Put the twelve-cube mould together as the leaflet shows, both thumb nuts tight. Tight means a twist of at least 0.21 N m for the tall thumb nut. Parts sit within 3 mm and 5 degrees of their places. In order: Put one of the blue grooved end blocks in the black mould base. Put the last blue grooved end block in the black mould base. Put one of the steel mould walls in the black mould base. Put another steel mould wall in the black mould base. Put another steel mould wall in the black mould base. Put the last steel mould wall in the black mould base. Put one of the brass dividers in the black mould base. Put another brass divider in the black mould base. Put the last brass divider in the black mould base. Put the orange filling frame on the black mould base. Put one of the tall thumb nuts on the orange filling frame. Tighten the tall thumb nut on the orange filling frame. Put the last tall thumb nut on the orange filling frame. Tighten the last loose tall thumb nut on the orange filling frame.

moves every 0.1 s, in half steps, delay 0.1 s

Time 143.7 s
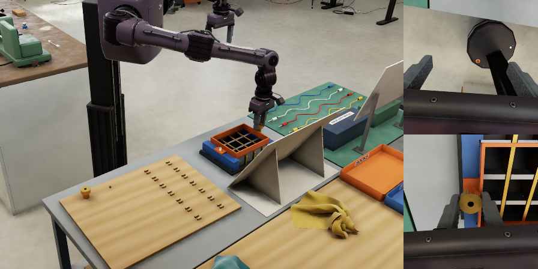C531 R572720624500600500423500437031e506628599 L528650665500600501429501430110e513566739

R497502500500618500500e502502510
R497502500500618500500e500504508
R497502500500618500500e500506508
R497502500500618500500e500506508
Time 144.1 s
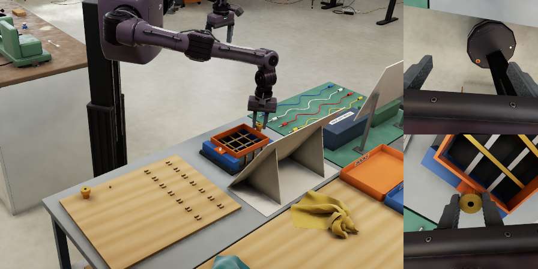C531 R572720624500600500402500521031e506627600 L528650665500600501429501430110e513566739

R497502500500618500500e502498510
R497502500500618500500e500500508
R497502500500618500500e500504508
R499502499500618500500e502506510
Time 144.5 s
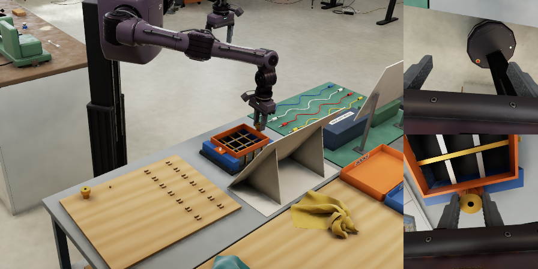C531 R572720624500600500455500590031e506627600 L528650665500600501429501430110e513566739

R499502499500618500500e502508510
R499502499500618500500e500510508
R499502499500618500500
R497502497500612500515
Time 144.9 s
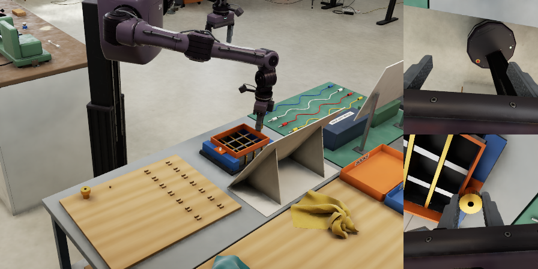C531 R572720624500600500552500585031e506629600 L528650665500600501429501430110e513566739

R497502497500586500512
R499502499500554500500
R499502499500526500500
hold
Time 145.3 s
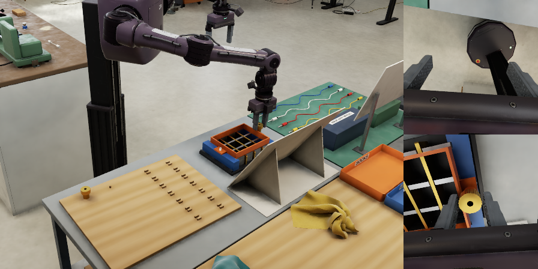C531 R573720624500600500584500555042e506631600 L528650665500600501429501430110e513566739

hold
R494498500499500499500
hold
R494498500500500500500
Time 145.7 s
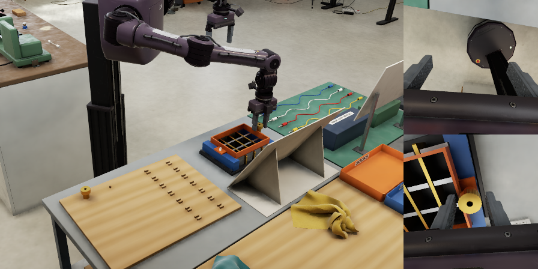C531 R573721624500600500585500553043e506632600 L528650665500600501429501430110e513566739

hold
hold
R496498501500452500500
R496498501500406500500
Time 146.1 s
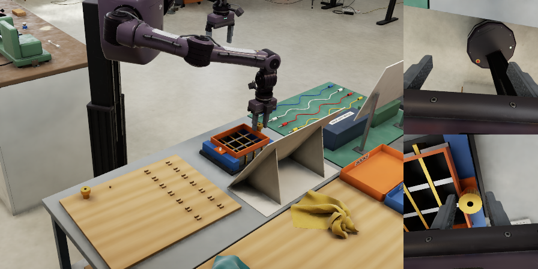C531 R573721624500600500582500557043e506632600 L528650665500600501429501430110e513566739

R494496500500390500500e502478507
R494496500500388500500
R496498499500390500500
R496498501500388500500
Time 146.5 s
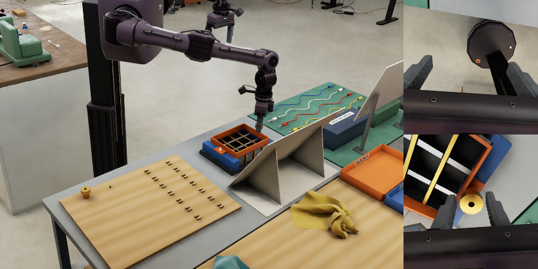C531 R572721624500600500502500600043e506627600 L528650665500600501429501430110e513566739

R496498501500388500500e504476513
R497498500500388500500
R497498500500390500500
R496498501500390500500
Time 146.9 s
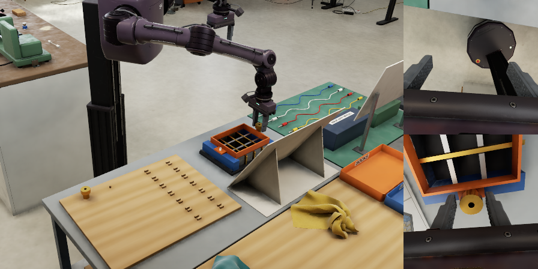C531 R572721624500600500426500567043e507621601 L528650665500600501429501430110e513566739

R496498499500388500500
R496500499500390500500e503500508
R497498500500390500500e503510506
R496500499500388500500
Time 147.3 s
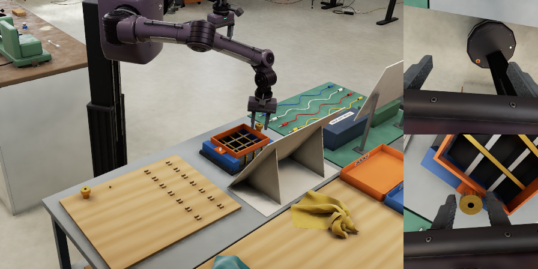C531 R572721624500600500401500489043e507619602 L528650665500600501429501430110e513566739

R496498499500388500500e503500508
R496496501501388499500e503506503
R494500500500390500500e503508506 Le503500497
R496500499500390500500e503504508
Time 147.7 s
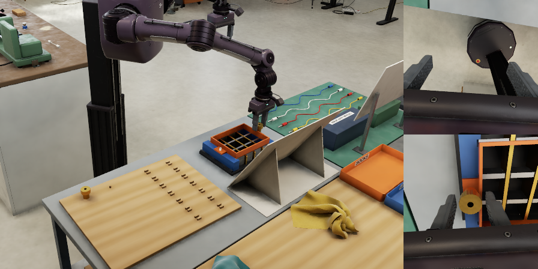C531 R572720624500600500435500424043e507618601 L528649665500600501429501430110e513565739

R497498500500388500500e504504507
R499496499500388500500e503506508
R496500501500390500500e504510507
R497498500501390499500e501506504
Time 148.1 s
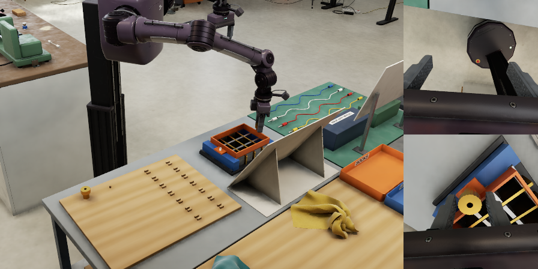C531 R572721624500600500524500403043e507619602 L528650665500600501429501430110e513566739

R497498500500388500500e503506508
R496500499500394500460
R496498501500426500460e504502507
R497494500500462500460
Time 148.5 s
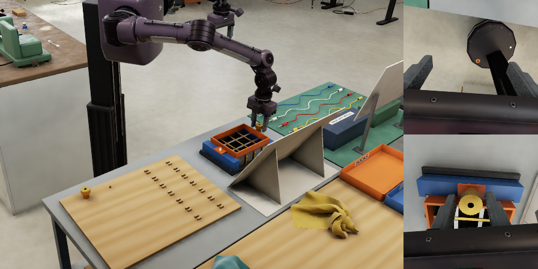C531 R572720624500600500583500444043e507618602 L528650665500600500429501430110e513566739

R494500500500484500500
R496500499500496500465
hold
hold
hold
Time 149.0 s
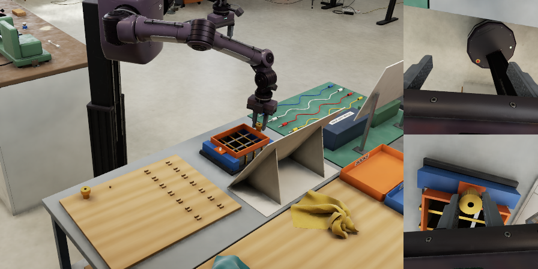C531 R572721624500600500587500450031e507618602 L528650665500600501429501430110e513566739

hold
R497500500500548500500
R497500500500594500500
R497500500500610500500
R497500500500612500500
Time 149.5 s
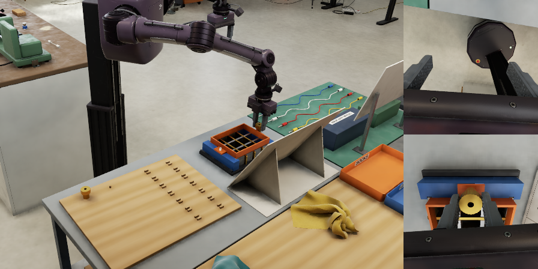C531 R572721624500600500564500423031e507620601 L528650665500600501429501430110e513566739

R497500500500612500500
R497500500500612500500
R499500499500612500500
R499498499499610499500e502510507
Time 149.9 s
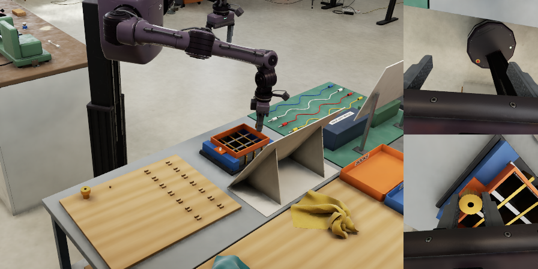C531 R572721624499600500484500401031e506626600 L528650665500600501429501430110e513566739

R499500499499612499500e502500507
R499500499500612500500e500502508
R497498497500612500500e502504507
R497498497500612500500e504502507
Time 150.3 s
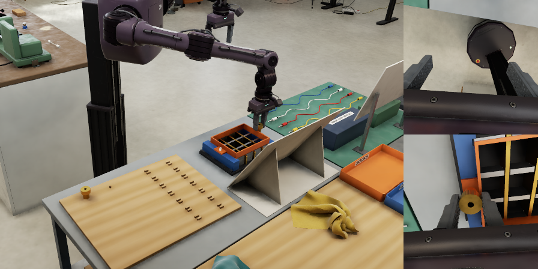C531 R572721624500600500416500446031e506627600 L528650665500600501429501430110e513566739

R497498497500612500500e506500508
R497498497500612500500e502502507
R497498497500612500500e502506507
R497498497500612500500e503504508
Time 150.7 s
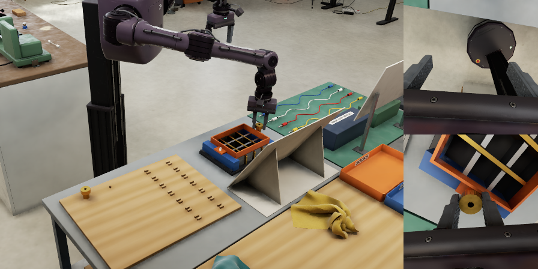C531 R572721624500600500404500528031e506627599 L528650665500600501429501430110e513566739

R497500497500612500500e503502511
R497500497499612501500e503502517
R497500497500610500500e504504510
R497500497500610500500e502506507
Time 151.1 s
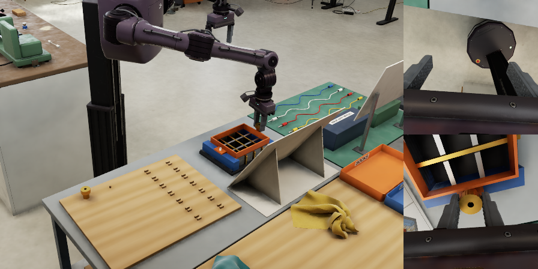C531 R572721624500600500458500591031e506627600 L528650665500600501429501430110e513566739

R497500497500612500500
R497498497500612500500
R497498497500612500500
R497498497500606500515e500514508
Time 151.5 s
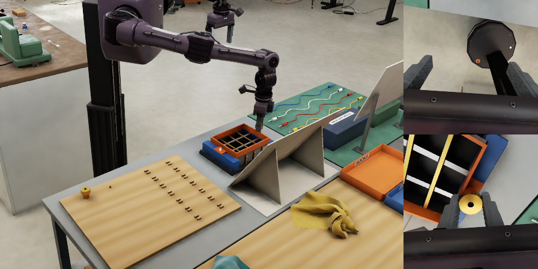C531 R572721624500600500540500592031e506630600 L528650665500600500429501430110e513566739

R496498499500574500512
R496498499499540499500
R496498499500516500500
R496498499500504500500
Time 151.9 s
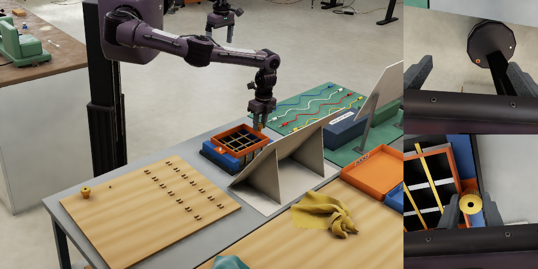C531 R572721624500600500584500555031e506632599 L528650665500600501429501430110e513566739

hold
hold
hold
hold
R497500500500452500500
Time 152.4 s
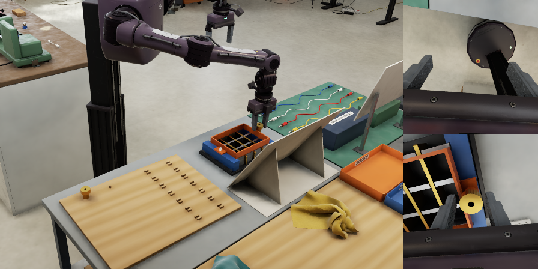C531 R572721624500600500585500553043e506632599 L528650665500600501429501430110e513566739

R497500500500406500500
R496498501500390500500e506480511
R496498501500388500500e503468511
R496496501500388500500
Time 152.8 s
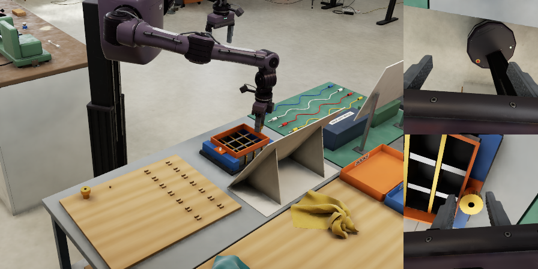C531 R572721624500600500533500594043e506629600 L528650665500600501429501430110e513566739

R494496500500388500500
R497498500500390500500
R497500500500390500500
R497498503500388500500
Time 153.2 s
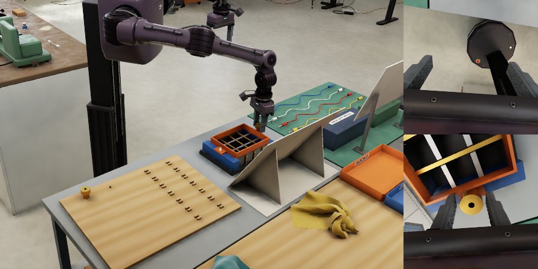C531 R572721624500600500451500587043e507623600 L528650665500600501429501430110e513566739

R497498500500388500500
R497498500500390500500
R496498499500390500500e503498508
R496498499501388499500e499506501
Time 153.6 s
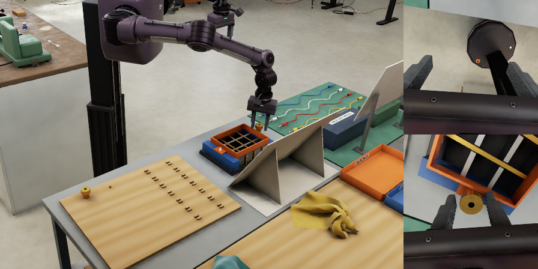C531 R572721624500600500402500520043e507619602 L528650665500600501429501430110e513566739

R496498499501390499500e501504501
R497498500500390500500e503508508
R496500501500388500500e502508510 Le501506499
R496498501500388500500e503506508
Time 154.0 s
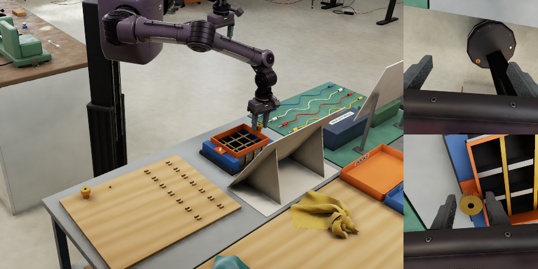C531 R572721624500600500420500440043e507619602 L528650665500600501429501430110e513566739

R497494500500388497500e501500504
R494502500500388500500e502506507 Le503502497
R497500497500390500500e502506510
R497498500500388500500e502506510
